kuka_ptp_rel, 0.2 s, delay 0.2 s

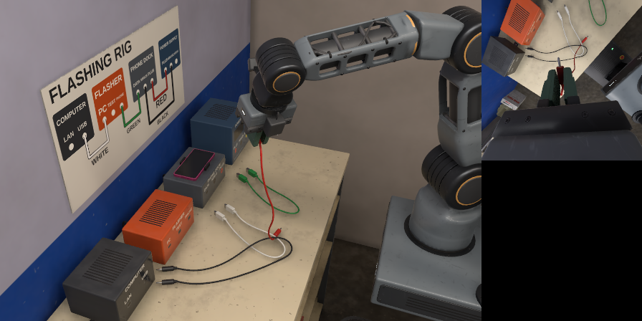R joints -33 7 93 -23 76 81, 458 171 376, 28 -27 -92, -69 -72 0, 10. Torso joints 499. Base. Camera 207 938 871, 29 -77 -57, -94 -35 0

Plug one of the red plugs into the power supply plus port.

PTP_REL {A1 0.33, A2 0.23, A3 -3.58, A4 0.68, A5 1.78, A6 -4.83}
GRIP(0.2)
